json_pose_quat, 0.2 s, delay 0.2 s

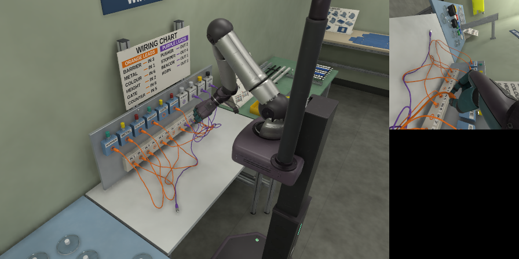R 459 -53 251, 59 -1 -81, 2 100 0, 1, tips 10 35 124, 17 57 126, 6 45 63, -10 43 56, -22 42 51. Base. Camera -252 930 1055, 49 -66 -58, -81 -59 0
{"arm": {"position": [0.459, -0.053, 0.251], "rotation": [0.311, 0.009, 0.950, -0.002], "gripper": 0.001, "thumb": [0.010, 0.035, 0.124], "index": [0.017, 0.057, 0.126], "middle": [0.006, 0.045, 0.063], "ring": [-0.010, 0.043, 0.056], "little": [-0.022, 0.042, 0.051]}, "base": [0.000, 0.000, 0.000]}

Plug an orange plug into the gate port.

{"arm": {"position": [0.528, -0.019, 0.254], "rotation": [0.314, -0.042, 0.948, 0.016], "gripper": 0.000, "thumb": [0.021, 0.067, 0.109], "index": [0.022, 0.027, 0.111], "middle": [0.006, 0.045, 0.062], "little": [-0.021, 0.041, 0.051]}}
